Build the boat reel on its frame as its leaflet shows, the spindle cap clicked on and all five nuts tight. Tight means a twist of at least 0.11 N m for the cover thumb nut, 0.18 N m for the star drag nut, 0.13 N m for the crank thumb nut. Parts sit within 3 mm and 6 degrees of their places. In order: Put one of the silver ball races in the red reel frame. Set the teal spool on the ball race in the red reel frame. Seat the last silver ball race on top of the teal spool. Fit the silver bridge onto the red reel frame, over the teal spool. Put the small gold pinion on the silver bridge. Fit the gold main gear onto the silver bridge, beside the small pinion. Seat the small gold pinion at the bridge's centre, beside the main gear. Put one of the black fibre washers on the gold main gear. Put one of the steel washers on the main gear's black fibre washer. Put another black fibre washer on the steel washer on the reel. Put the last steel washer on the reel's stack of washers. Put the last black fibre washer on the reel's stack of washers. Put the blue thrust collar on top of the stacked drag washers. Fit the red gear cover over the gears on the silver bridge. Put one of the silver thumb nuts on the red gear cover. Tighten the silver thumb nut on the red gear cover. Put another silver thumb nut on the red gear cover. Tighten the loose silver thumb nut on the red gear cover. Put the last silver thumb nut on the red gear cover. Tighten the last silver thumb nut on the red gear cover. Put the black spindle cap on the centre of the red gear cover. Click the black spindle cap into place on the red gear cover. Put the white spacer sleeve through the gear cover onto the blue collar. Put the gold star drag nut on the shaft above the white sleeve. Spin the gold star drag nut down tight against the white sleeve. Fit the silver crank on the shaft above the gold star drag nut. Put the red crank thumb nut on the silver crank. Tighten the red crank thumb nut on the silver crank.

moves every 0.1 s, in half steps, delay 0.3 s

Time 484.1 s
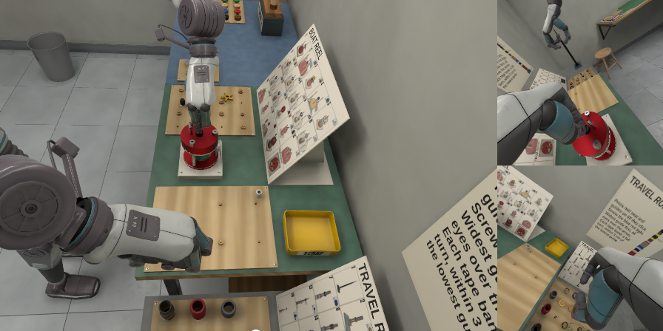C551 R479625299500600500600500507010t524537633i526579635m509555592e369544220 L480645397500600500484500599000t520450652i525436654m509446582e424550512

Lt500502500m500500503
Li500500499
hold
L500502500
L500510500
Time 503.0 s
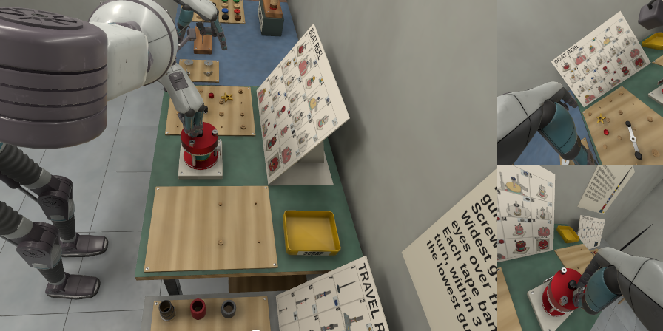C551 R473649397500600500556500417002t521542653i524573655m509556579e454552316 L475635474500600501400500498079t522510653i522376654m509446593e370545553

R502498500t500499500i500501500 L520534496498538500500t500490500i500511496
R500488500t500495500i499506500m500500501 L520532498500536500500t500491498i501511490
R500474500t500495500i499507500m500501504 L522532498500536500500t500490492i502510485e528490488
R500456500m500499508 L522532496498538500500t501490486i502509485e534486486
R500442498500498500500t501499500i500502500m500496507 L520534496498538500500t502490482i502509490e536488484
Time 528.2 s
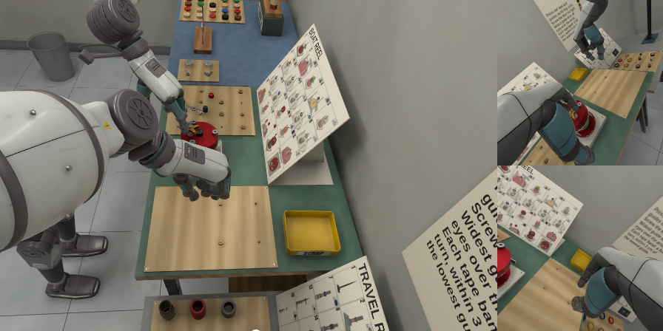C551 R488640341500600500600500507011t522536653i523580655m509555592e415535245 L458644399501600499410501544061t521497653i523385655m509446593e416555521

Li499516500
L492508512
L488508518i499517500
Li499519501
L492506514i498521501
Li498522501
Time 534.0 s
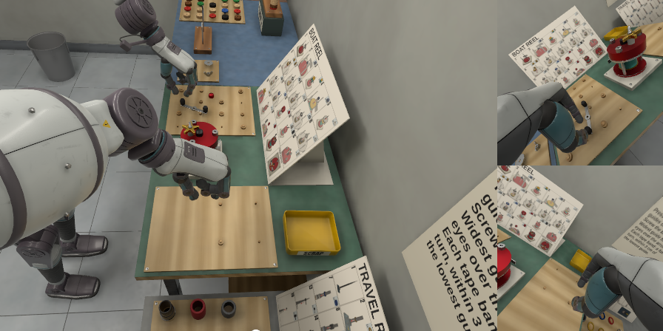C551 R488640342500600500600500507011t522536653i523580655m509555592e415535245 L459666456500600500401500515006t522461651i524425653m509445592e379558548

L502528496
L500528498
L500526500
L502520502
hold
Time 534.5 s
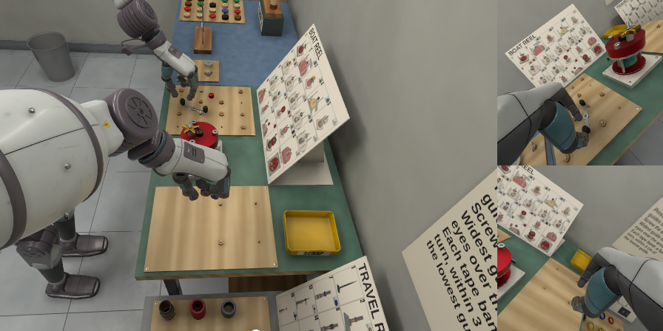C551 R488640342500600500600500507011t522536653i523580655m509555592e415535245 L460670455500600500401500516015t521467653i523417655m509445593e380560547

hold
L500500498
Lt500499500i500501500
Lt500496500i500504500
hold
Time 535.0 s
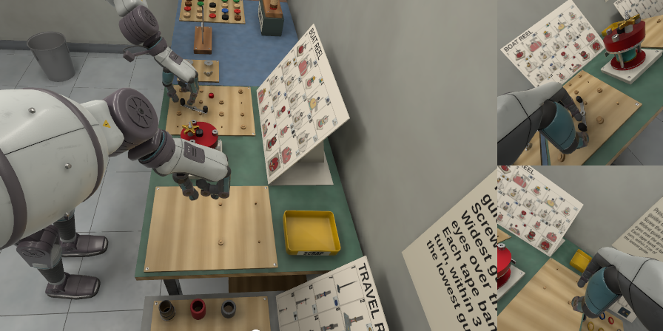C551 R488640342500600500600500507011t522536653i523580655m509555592e415535245 L460674455500600500401500516015t521467653i523417655m509445593e381562546

Lt500496500i501504500
Lt500497500i501504500
Lt500497500i501504500
Lt500497500i500504500
Lt500497500i500504500
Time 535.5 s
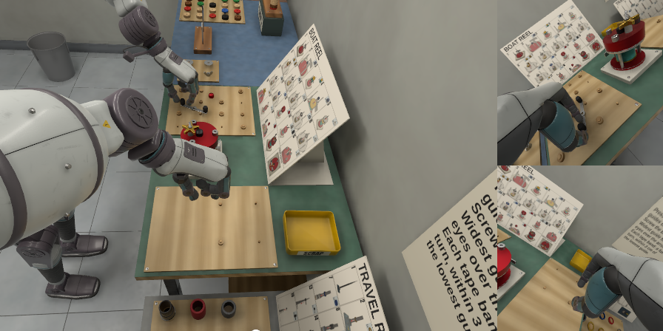C551 R488640342500600500600500507011t522536653i523580655m509555592e415535245 L460674455500600500401500516009t522463653i523421655m509445593e381563546

Lt500499500i500504500
Lt500497499i500503499
Lt501490497i502509497m500500497
Lt502483495i503515494m500501496
Lt502483495i503517494
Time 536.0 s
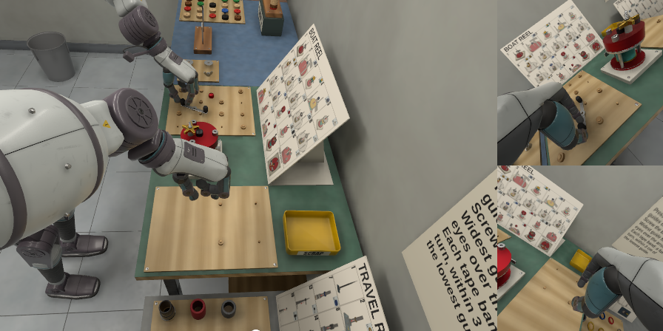C551 R488640341500600500600500507011t522536653i523580655m509555592e415535245 L460674455500600500401500516004t522460653i524426655m509445593e381563546

Lt501483495m500500496
Lm500500496
Lt502483495m500500496
Lm500500496
L500498500
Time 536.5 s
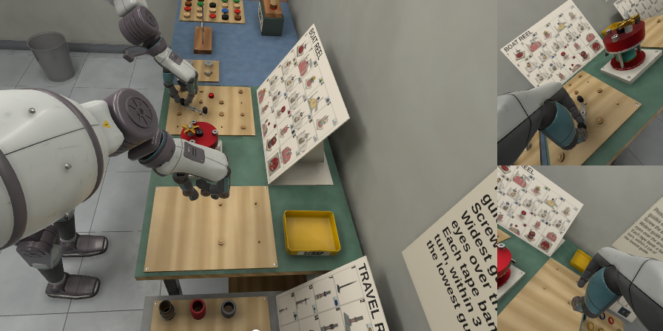C551 R488640342500600500600500507011t522536653i523580655m509555592e415535245 L460674455500600500401500516001t522458653i525427654m509446589e381563546

L500488500m500500496
L500474500
L502462494500504500500m500500496e500474504
L502454488500510500500
L508442474502522500500
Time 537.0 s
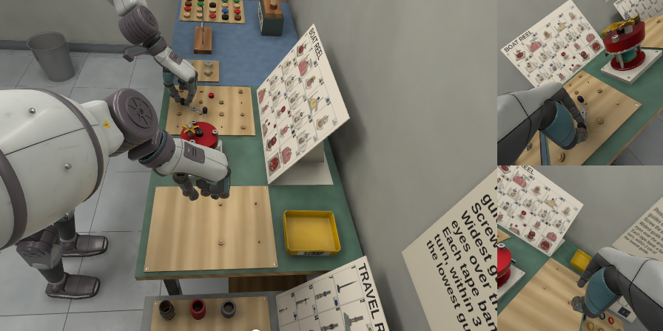C551 R488640342500600500600500507011t522536653i523580655m509555592e415535245 L460673455500600500401500516001t521458653i524427655m509446583e380562546

L510438460500532502500m500499499
L516432452500536502500e528448494
L516430452500538502500e532442490
L516428450500538500500e532440488
L516426450498538500500e534434482
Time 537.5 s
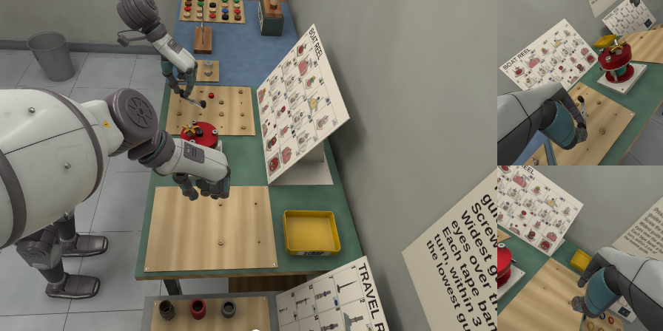C551 R488640342500600500600500507011t522536653i523580655m509555592e415535245 L461660450500600500405500530001t521458653i524427655m509445579e382554547

L514428452498538502500
L514430452498540502500
L516436448500540502500e538446474
L520440444500538502500e542460470
L519460434500538502500e556466458
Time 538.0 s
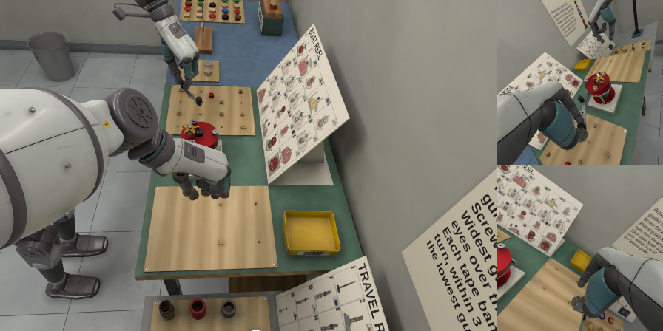C551 R488640342500600500600500507011t522536653i523580655m509555592e415535245 L464642437500600501421500561002t521458653i524427655m509445579e390538543

L523480426498538500500e568472445
L525494418498538500500
L523502420500538502500
L517510436500534500500
L514522458500530500500
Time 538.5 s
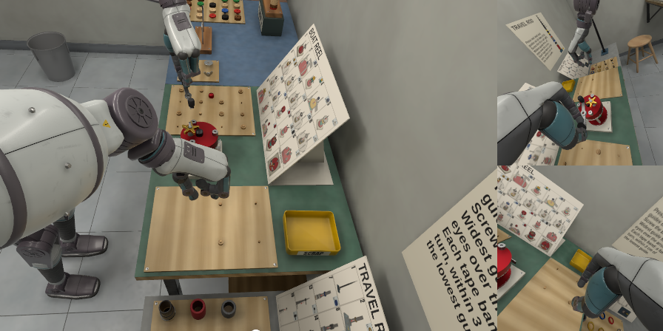C551 R488640342500600500600500507011t522536653i523580655m509555592e415535245 L469629421500600501447499585002t521458653i524427655m509445579e404527533

L506526480498518500500
L502520496498508500500e508516492
L498510502t504484495
L498504500
hold
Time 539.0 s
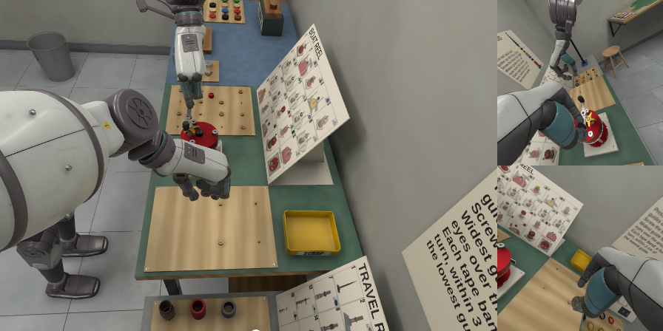C551 R488640341500600500600500507011t522536653i523580655m509555592e415535245 L473633407499600501473499596002t521458653i524427655m509445579e416533521

hold
L502500500498496500500
L502502502498490500500
L500504502498490500500
L500502500498492498500
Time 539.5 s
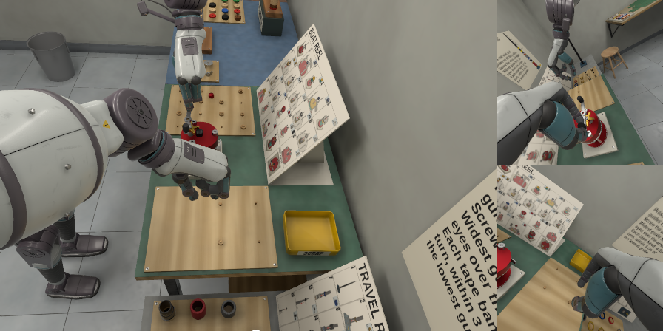C551 R488640341500600500600500507011t522536653i523580655m509555592e415535245 L473634407500600501474499596002t522458653i524427654m509445579e417533521

L500502500
L502500500500498500500
hold
hold
L498504502498502500500
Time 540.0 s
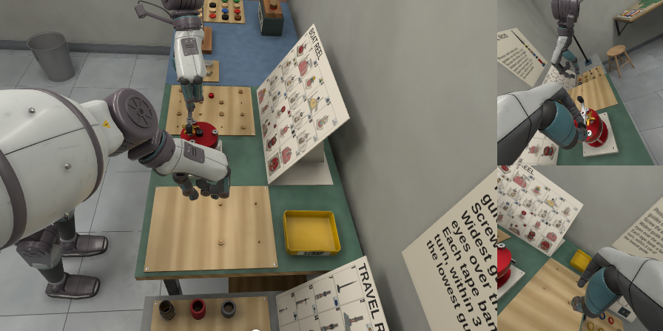C551 R488640342500600500600500507011t522536653i523580655m509555592e415535245 L473635407500600499467501594002t522458653i524427654m509445579e416532521

L498510502498504502500
L500514502
L502514500
Lt502484495i502515495
hold
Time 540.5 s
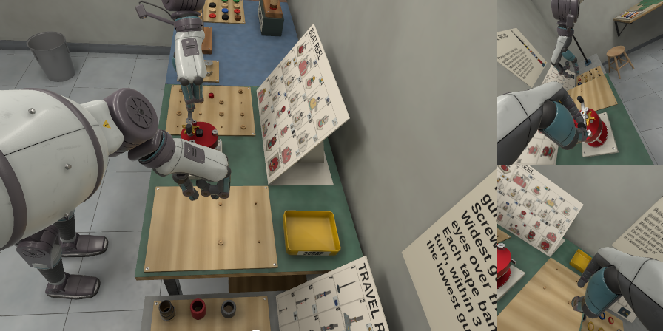C551 R488640341500600500600500507011t522536653i523580655m509555592e415535245 L473636407499600498468501595002t522458653i524427654m509445579e416534522

hold
hold
L500506500
L500510500
L500510500i503517494
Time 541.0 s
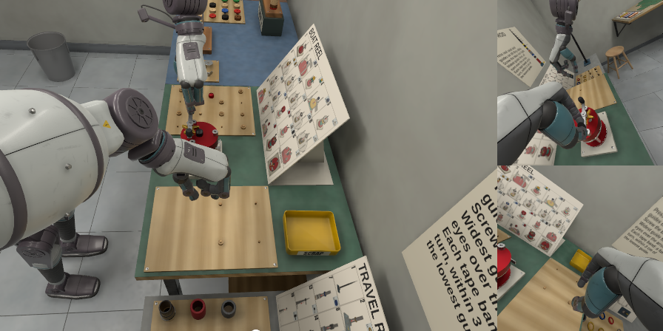C551 R488640341500600500600500507011t522536653i523580655m509555592e415535245 L473638407499600498468501595000t522456652i524429654m509445579e416535521

L500508500
hold
hold
hold
L500502500502500500500t501491497i501509497
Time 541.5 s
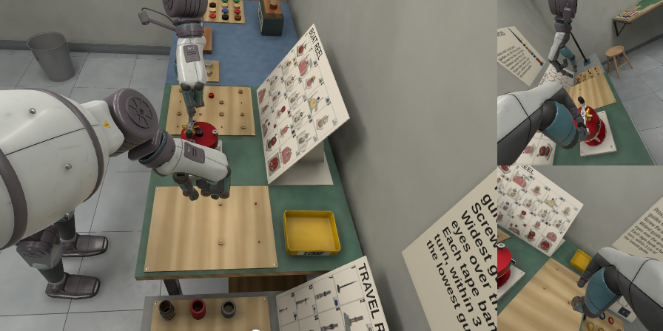C551 R488640342500600500600500507011t522536653i523580655m509555592e415535245 L474640407499600498468501595001t522458653i524428655m509445579e417536521

Lt500499500i500501500
Lt500501500i500499500
hold
Li500499500
Lt501500500i500499500
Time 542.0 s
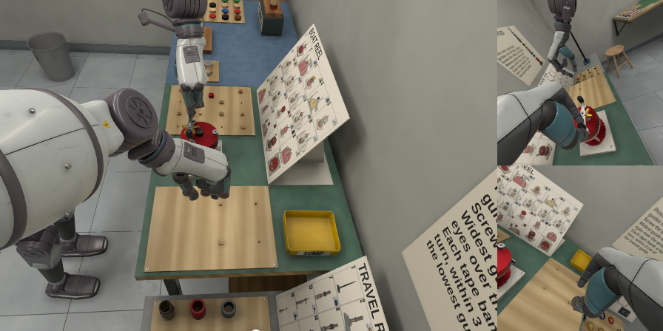C551 R488640341500600500600500507011t522536653i523580655m509555592e415535245 L473640407499600499468501595003t522459653i524427655m509445579e417536521

Lt500504500i499495500m500500501
Lt500507499i499492499m500500502
Lt500506500m500501509
Lt500502500i500497500m500501506
Lm500500507
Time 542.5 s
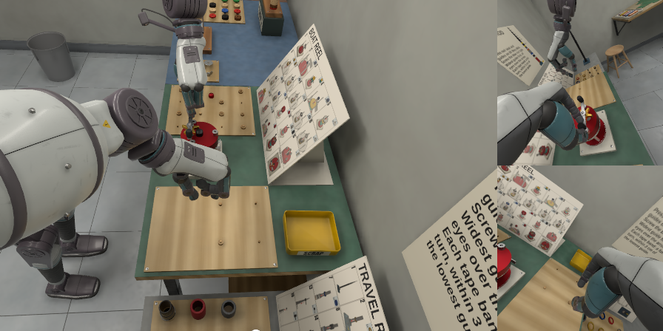C551 R488640342500600500600500507011t522536653i523580655m509555592e415535245 L473640407499600499468500595006t522461653i524424655m509445579e417536521

Lm499499505
L500492500m499498504
L500480500m500500503e498486502
L500464506500494500500m500500502e490472508
L498450518500486500500e480458516
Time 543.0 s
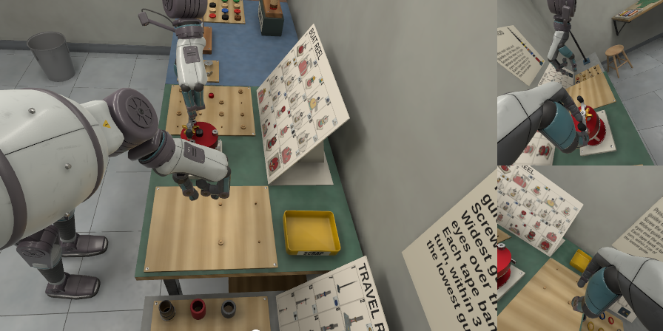C551 R488640342500600500600500507011t522536653i523580655m509555592e415535245 L473640407499600499468500595014t522466653i523418655m509445588e417536521

L498452534500476500500m500500502e468452526
L494470550500468500500m500501502e458468536
L494492558500464500500e450502546
L496510558500464500500e452526546
L498518546500470500500
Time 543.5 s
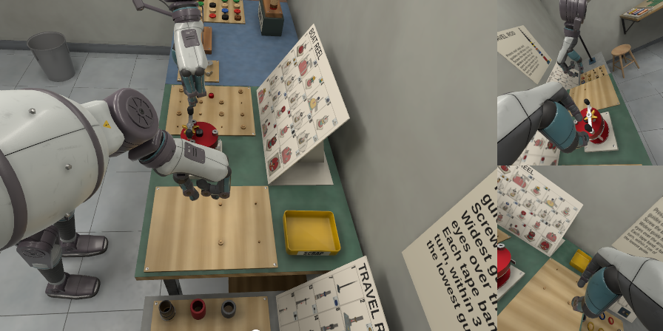C551 R488640341500600500600500507011t522536653i523580655m509555592e415535245 L473631411499600499459501591014t522466653i523418655m508445591e413528524

L498518530500480500500
L502508514500490500500
L500504504
hold
hold
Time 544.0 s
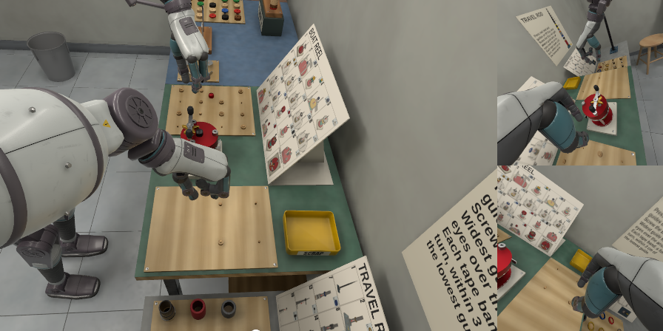C551 R488640342500600500600500507011t522536653i523580655m509555592e415535245 L472632424499600498435501576013t522466653i524419655m509446593e402532534

hold
Lt500501501i499497501
Lt499511502i498486502
Lt499528503i498470502
Lt500537500i499463499
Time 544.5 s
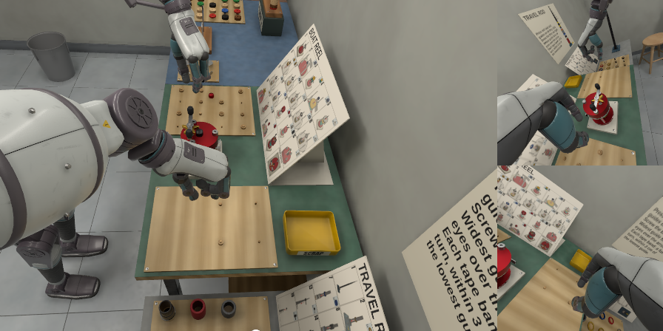C551 R488640342500600500600500507011t522536653i523580655m509555592e415535245 L472633424499600498434501576013t522466653i523418655m509446593e402532535

Lt501536497i500467496
Lt501524495i500480495
Li500491497
hold
hold
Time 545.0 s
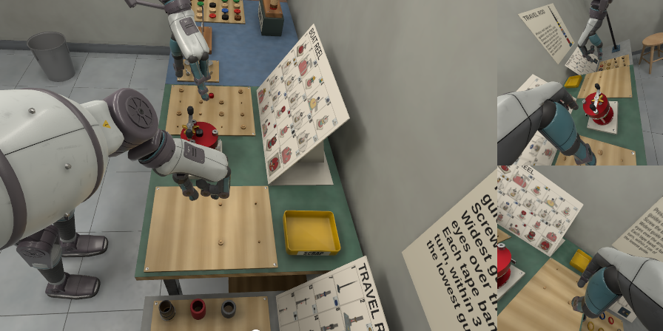C551 R488640341500600500600500507011t522536653i523580655m509555592e415535245 L472633424499600499434501576075t521506654i522376655m508446593e402532535

Lt500501500
L500504504500498500500t500491502i500503501
L502512512502492500500t500487502i500507501
L504522524502484500500t500485501i500509500
L506536540500474500500t500488500i500510500
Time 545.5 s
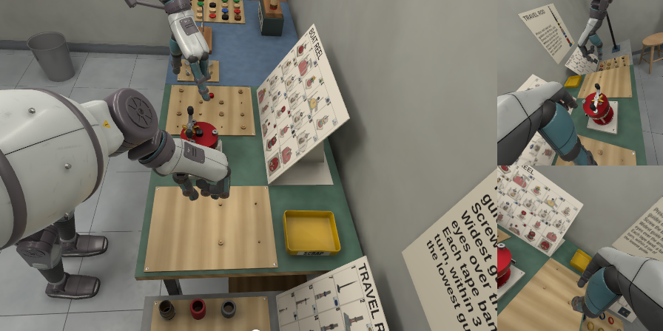C551 R488640341500600500600500507011t522536653i523580655m509555592e415535245 L472633424499600498434501575084t521514652i522375654m508446593e402532535

L508546554500468498500t500490499i500509499
L509552560500464498500t500490500i500509500
L509552560500462498500t500491496i500510496e468546520
L508552558500462500500t501489490i501510491
L510552558502462500500t502489485i502510486
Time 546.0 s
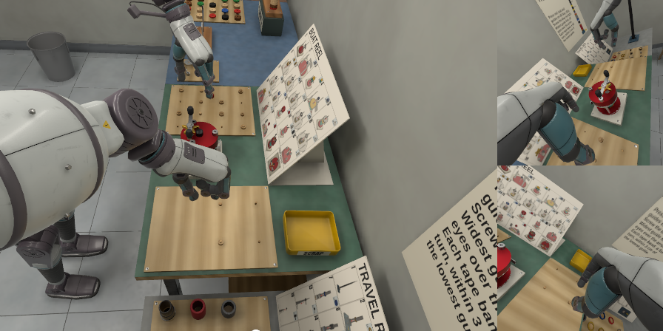C551 R488640341500600500600500507011t522536653i523580655m509555592e415535245 L474641434500600499420500560056t522494653i522389655m508446593e397539538

L510554558502462498500t502493487i503509484
L509554560502464498500t501494489i502509489
L509552560502464498500t500493494i501510495
L511552560502462498500t500491497i501510499e488532502
L510554558502462500500t500490499i501505500
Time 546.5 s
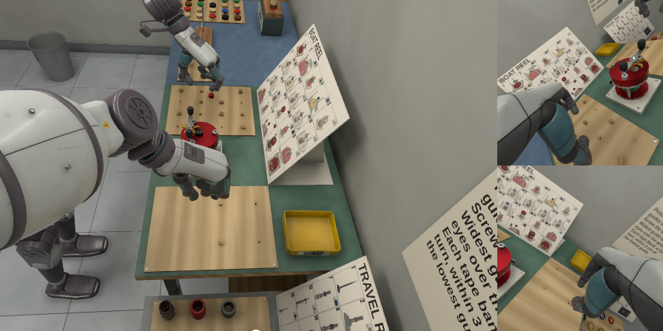C551 R488640341500600500600500507011t522536653i523580655m509555592e415535245 L476654448499600499405500533033t524479639i524405640m508446593e390551542

L508550554502464500500i500504500
L506546550502468500500i500502500
L506536542502474498500t500501500
L504524528502482498500t500500499
L502514516502490498500t500502499i500502499
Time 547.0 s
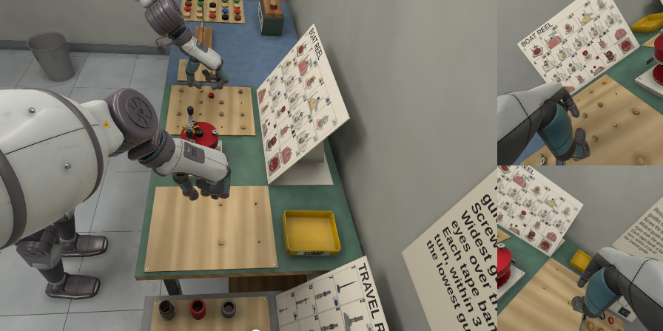C551 R488640341500600500600500507011t522536653i523580655m509555592e415535245 L479669464499600499400499496014t524466634i526417635m508446593e387560543

Lt501497498i501505498m500500497
L500504500500498500500t500499500i500501500m500499500
Lt500497500i500502500m500500499
Lt500500501i500497501m500500502
L502504500m500500501
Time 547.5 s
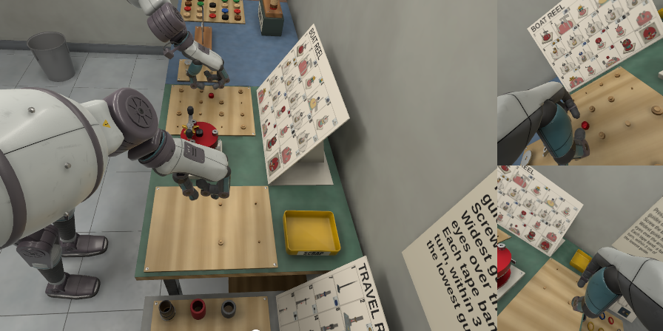C551 R488640342500600500600500507011t522536653i523580655m509555592e415535245 L480673470501600500401501485012t524466632i526421634m509446592e386564543

L504512500
L506522500e514506492
L506530500
L508530500
L504524500
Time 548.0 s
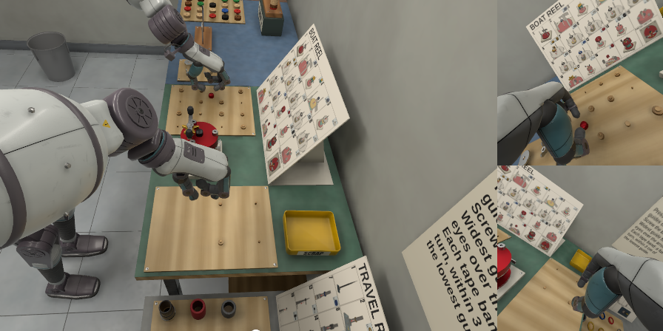C551 R488640342500600500600500507011t522536653i523580655m509555592e415535245 L481675470500600500401500484013t524465633i526419635m508446593e386565542

L500514500500500500500
hold
L500502500
Lt500499500i500501500
Lt500496500i500504500
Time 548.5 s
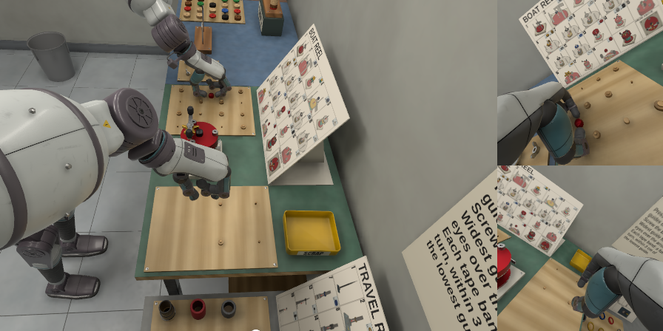C551 R488640342500600500600500507011t522536653i523580655m509555592e415535245 L482681470500600500401500484013t524465633i526418635m508445593e389568540

Lt500495500i500505500
Li500505500
Li501505500
Li501505500
Lt500502500i500501500
Lt500501499i500501499m500500499
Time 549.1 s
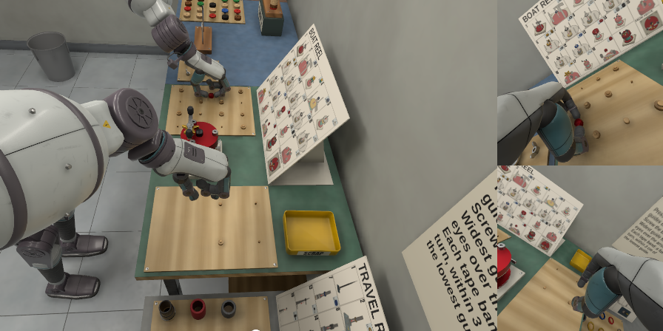C551 R488640341500600500600500507011t522536653i523580655m509555592e415535245 L482681470500600500401500484006t524461633i526423635m509445593e389568540

Lt500498498i500502498m500500496
Lt501496498i501504498
Lm500500496
Lt501495499i501505499m500500496
R498498490 L500490500t500495499m500500496
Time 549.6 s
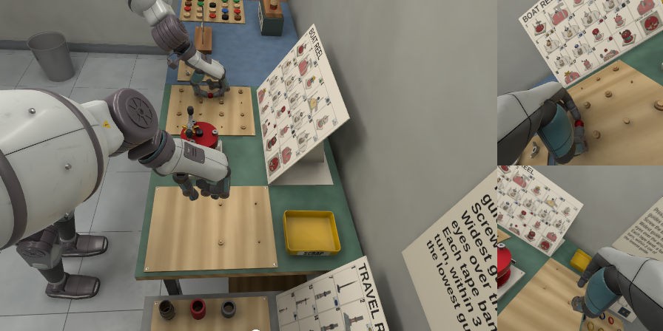C551 R488640341500600500600500507011t522536653i523580655m509555592e415535245 L482681470500600500401500484005t524461633i527426635m509445592e389568540

R496494476 L500476498m500500496
R492488452e454508462 L498462484500498500500t500495499i501505498m500500496
R485482432e432516449 L496452466500494500500i501506498m500500496
R485482424500502500500e428510447 L494442442502490500500m500500496
R487484432e440504461 L491434424502488502500
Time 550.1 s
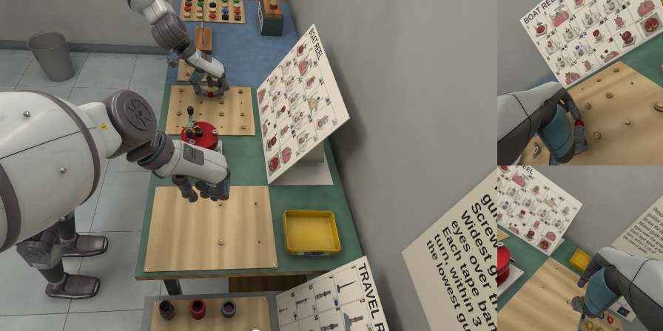C551 R488640339500600500600500507011t522536653i523580655m509555592e413535243 L482679470500600500401500484003t524460632i527427635m509445585e388567541

R492490454e456498470 L491436416500488502500t501494498m500499497
R498492472e472496482 L495430416500486500500e552488468
R498498488 L491434416500486502500e558490460
L493432414502486502500e560490455
L493430414502486500500e562490449
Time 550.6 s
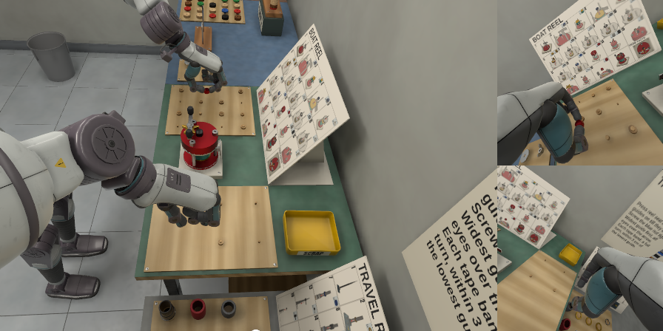C551 R484635323500600500600500506011t522536653i523580655m509555592e397537232 L480663454500600500403500476003t524460633i527427636m509445580e394564538

L491430412502486500500e564488445
L491432412500486502500e565490439
L491432412500486502500e565488433
L491444408502484502500e567494423
L491458402502484502500e569502411
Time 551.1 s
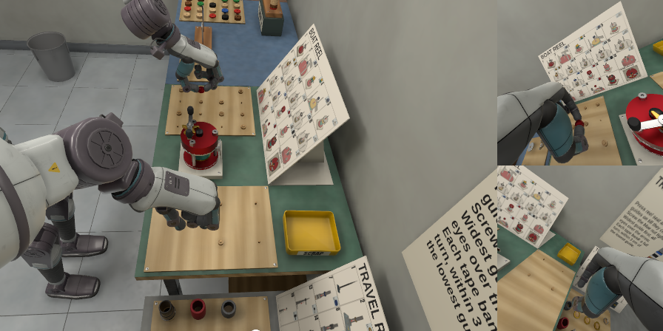C551 R484635321500600500600500506011t522536653i523580655m509555592e396536231 L478645432501600500407501463004t524460633i527427636m509444579e409562526

L489482398502486502500e567514405
L489502402502486500500e559522405
L493524430500488500500e539528426
L498542466500490500500e518530458
L498544492
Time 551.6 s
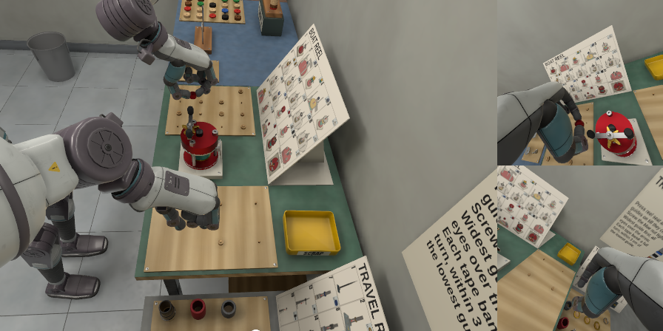C551 R484635321500600500600500506011t522536653i523580655m509555592e396536231 L475633408500600500413500451004t524460633i527427636m509444579e426561506

L498528502
L500512502
R500500498
hold
L500500498
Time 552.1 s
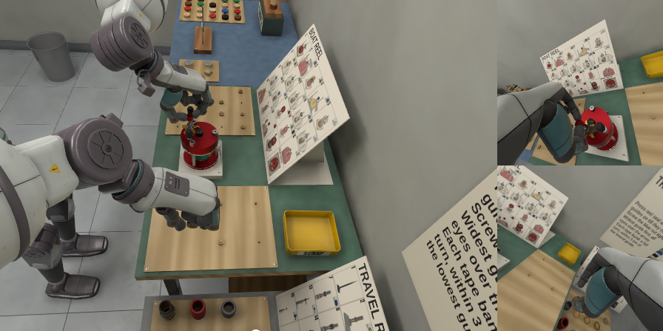C551 R484635321500600500600500506011t522536653i523580655m509555592e396537231 L474641398500600500417500445004t524460633i527427636m509444579e431568495

hold
L500504500
L500510498
L498514496
L500516498
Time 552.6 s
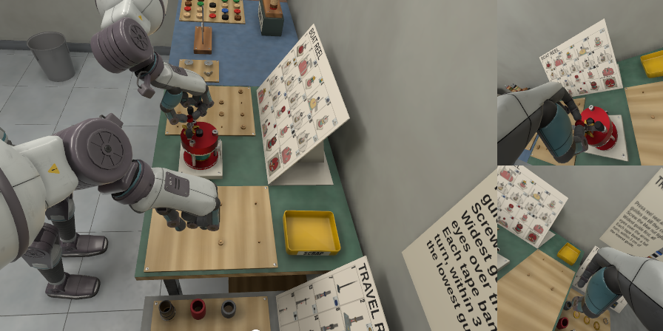C551 R484635321500600500600500506011t522536653i523580655m509555592e396536231 L474642398500600500417500445004t524460633i527427636m509444579e431568495

L500510500
hold
hold
R500500500 L500506498
L500510498500504500500
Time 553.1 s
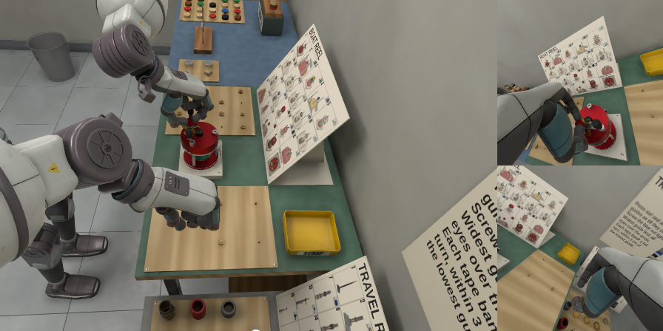C551 R484635321500600500600500506011t522536653i523580655m509555592e396536231 L474644398500600500417500445003t524459633i527427636m509444579e431570495

L500510500500530500500e492484522
L502508500500558500500t501496499i501507496e482466548
L504508500500572500500e475462560
L504506500498576500500e469464564
L504506500498578500500
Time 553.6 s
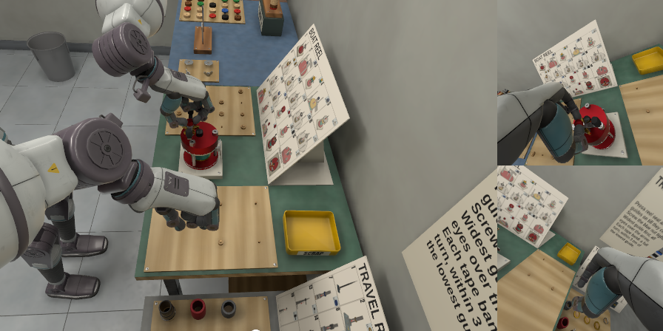C551 R484635321500600500600500506011t522536653i523580655m509555592e396536231 L474645398500600500410500457003t524459632i527426636m509444579e430569496

L504504500498578500500e468462556
L504504498498576500500
L504504498498576502500e478454536
L504504498498576502500
L504504498498572502500e500438506
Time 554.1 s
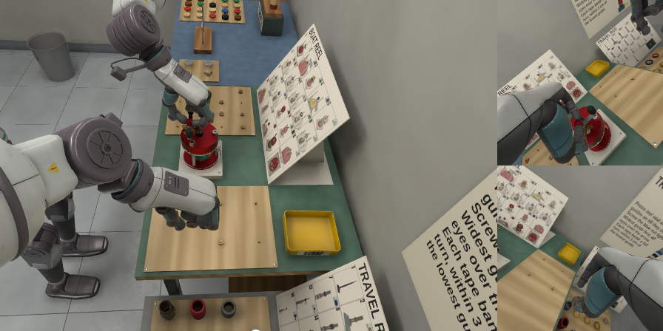C551 R484635321500600500600500506011t522536653i523580655m509555592e396537231 L475645398500600501402500518004t524460632i527427635m509444579e423558511

L504504498496546500500
hold
Li501505498
L502502500
Lt500495499i500503499
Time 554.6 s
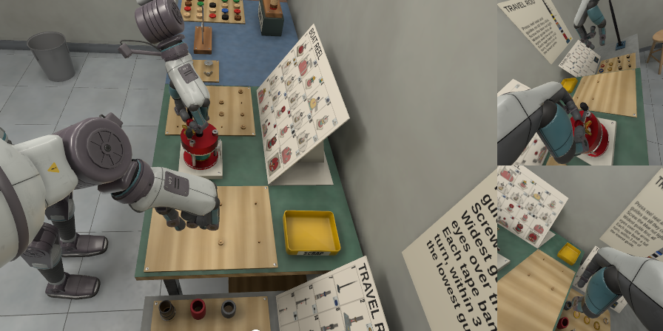C551 R484635321500600500600500506011t522536653i523580655m509555592e396536231 L475646397501600500430500572005t525461633i527428634m509444579e421546515

Lt500498500i500501500
Lt500501500i500500499
Li500499500
Lt500501500
Lt500501500i500498500
Lt500503500i500496500
Lt500504500
hold
